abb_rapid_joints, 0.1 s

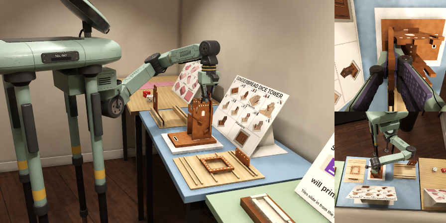R joints -20 112 69 100 62 101 24, 584 -278 1045, -4 -7 -100, -92 38 1, 5. Torso joints 619. Base. Camera -288 -1116 1418, 57 75 -32, 80 -61 1
MoveAbsJ [-19.9,111.7,69.4,100.1,61.7,101.0,24.2], vmax, fine, tool0;
g_MoveTo 5.1;
Set_torso [619.1];
Set_base [0.0,0.0,0.0];

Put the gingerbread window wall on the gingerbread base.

MoveAbsJ [-20.3,111.2,69.3,100.6,61.7,100.6,24.2], vmax, fine, tool0;
g_MoveTo 0.4;
Set_base [-0.1,0.0,0.0];
